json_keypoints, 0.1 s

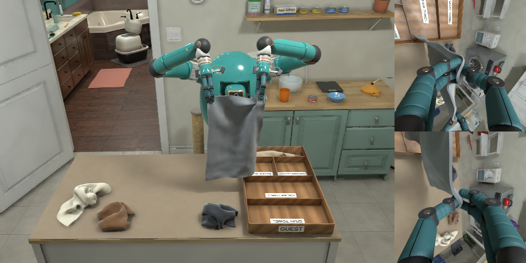R 581 -147 1259, 61 11 -78, 79 -2 61, 0, tips 0 -7 146, 12 6 147, -12 3 146. L 582 67 1260, 61 -12 -78, 79 1 62, 0, tips 0 6 143, 12 -6 145, -12 -6 145. Base. Camera 1977 -173 1878, -87 -2 -48, -1 100 -3
{"right": {"points": [507.9, -161.0, 1353.1, 573.1, -147.3, 1252.8, 588.9, -147.6, 1265.0], "thumb": [0.0, -7.0, 146.2], "index": [11.5, 5.7, 147.2], "middle": [-11.5, 2.9, 146.4]}, "left": {"points": [508.6, 81.9, 1354.0, 590.0, 67.3, 1266.4, 574.3, 67.2, 1254.1], "thumb": [0.0, 6.0, 142.9], "index": [11.5, -6.0, 145.1], "middle": [-11.5, -6.4, 144.7]}, "base": [0.0, 0.0, 0.000]}

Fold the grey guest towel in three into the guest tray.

{"right": {"points": [507.8, -161.0, 1353.2, 573.0, -147.3, 1252.9, 588.8, -147.7, 1265.1], "thumb": [0.0, 19.3, 129.9], "index": [11.5, -14.7, 136.1], "middle": [-11.5, -14.8, 136.9]}, "left": {"points": [508.5, 81.9, 1354.0, 589.9, 67.3, 1266.5, 574.2, 67.2, 1254.2], "thumb": [0.0, -11.8, 132.8], "index": [11.5, 7.7, 137.7], "middle": [-11.5, 7.4, 138.0]}, "base": [0.0, 0.0, 0.001]}
